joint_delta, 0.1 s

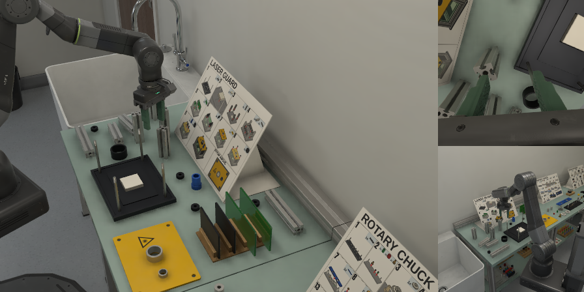R joints 25 33 79 0 68 58, 493 -275 1040, 0 0 -100, -99 -13 0, 54. Torso joints 477. Base. Camera -377 -1413 1923, 59 58 -57, 70 -72 -1

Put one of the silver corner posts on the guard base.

R478524464498512464500 B500500500
